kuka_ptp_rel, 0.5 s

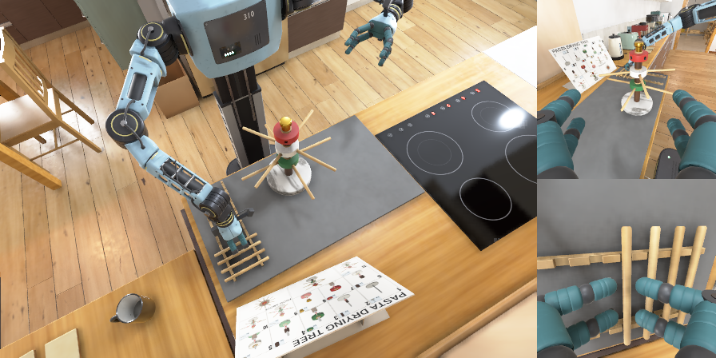R joints 75 45 -105 75 74 -49 38, 577 -284 35, 28 1 -96, 96 1 28, 16, tips 19 -16 109, 19 16 109, -19 16 109, -19 -16 109. L joints 112 130 -110 122 -31 73 -172, 320 332 347, 41 -87 -27, -91 -42 -4, 100, tips 19 58 131, 19 -58 131, -19 -58 131, -19 58 131. Torso joints 865. Base. Camera 886 -229 939, -46 14 -88, 44 89 -9

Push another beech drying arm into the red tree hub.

R: PTP_REL {A1 -2.10, A2 -2.37, A3 0.51, A4 -4.22, A5 0.51, A6 1.54, A7 -1.56}
R: GRIP(5.3)
R: SET_thumb({thumb_x 0.0, thumb_y 5.1, thumb_z -0.6})
R: SET_index({index_x 0.0, index_y -4.9, index_z -0.1})
R: SET_middle({middle_x 0.0, middle_y -4.9, middle_z -0.1})
R: SET_ring({ring_x 0.0, ring_y 5.8, ring_z 0.0})
L: PTP_REL {A1 -0.02, A2 0.09, A3 0.04, A4 0.06, A5 0.00, A6 0.04, A7 0.00}
L: GRIP(99.9)
